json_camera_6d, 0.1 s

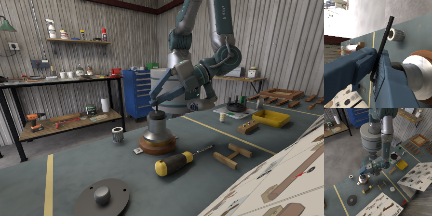R -28 -22 435, -87 48 -2, 45 83 34, 4. Base. Camera 1103, -1 -95 -30
{"arm": {"position": [-0.028, -0.022, 0.435], "rotation": [-0.181, -0.284, 0.942, 0.450, 0.827, 0.336], "gripper": 0.004}, "base": [0.000, 0.000, 0.000]}

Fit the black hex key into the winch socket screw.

{"arm": {"position": [-0.032, -0.020, 0.435], "rotation": [-0.325, -0.280, 0.903, 0.430, 0.807, 0.405], "gripper": 0.000}, "base": [0.000, 0.000, 0.000]}
